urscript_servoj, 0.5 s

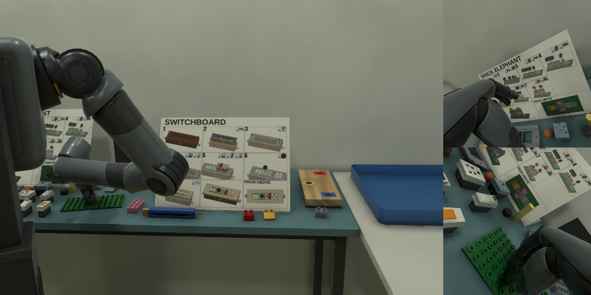R joints -7 39 -36 119 -11 -68 49, 464 -228 788, 4 -19 -98, 100 -3 5, 16, tips 17 33 122, 24 57 122, 6 74 126, -14 43 56. L joints 95 37 -79 82 -114 73 -109, 603 -59 1044, 0 0 -100, -100 0 0, 96, tips 17 13 122, 29 -106 123, 6 -107 125, -18 -107 121. Torso joints 671. Base. Camera -830 -177 1286, 89 -36 -27, -38 -92 -3
servoj([-0.1239, 0.6740, -0.6279, 2.0721, -0.1924, -1.1818, 0.8555]) # right
rq_move(213) # right
set_thumb([0.017, 0.033, 0.122]) # right
set_index([0.024, 0.057, 0.122]) # right
set_middle([0.006, 0.074, 0.126]) # right
set_ring([-0.014, 0.043, 0.056]) # right
servoj([1.6562, 0.6392, -1.3857, 1.4380, -1.9913, 1.2665, -1.9075]) # left
rq_move(0) # left
set_thumb([0.017, 0.013, 0.122]) # left
set_index([0.029, -0.106, 0.123]) # left
set_middle([0.006, -0.107, 0.125]) # left
set_ring([-0.018, -0.107, 0.121]) # left
set_torso([0.671])
set_base([0.000, 0.000, 0.0000])

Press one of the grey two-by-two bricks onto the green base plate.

servoj([-0.1355, 0.6682, -0.6351, 2.0460, -0.2069, -1.1543, 0.8660]) # right
rq_move(254) # right
set_thumb([0.021, 0.065, 0.108]) # right
set_index([0.024, 0.050, 0.119]) # right
set_middle([0.006, 0.048, 0.116]) # right
set_ring([-0.013, 0.043, 0.056]) # right
servoj([1.6556, 0.6350, -1.3859, 1.4301, -1.9905, 1.2653, -1.9115]) # left
set_base([0.000, 0.000, -0.0005])
